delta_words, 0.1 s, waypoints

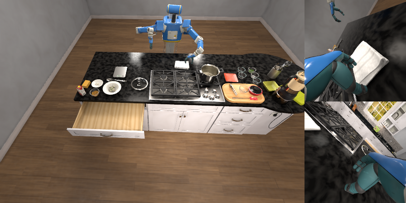R -22 1252 1957, 0 100 0, -4 0 -100, 55, tips 15 12 125, 21 81 125, 4 82 126. L 511 1363 1739, -9 97 -24, 99 7 -10, 72, tips 15 -4 124, 21 -90 125, 4 -90 125. Base. Camera 2349, -1 79 61, 100 1 0

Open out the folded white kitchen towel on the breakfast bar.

R right 0 open 1t501500500i500500500m500500500 L left 7 down 20 away 5 tipaway 3 cw 3 open 1t500501500i500500500m500500500 B500499500
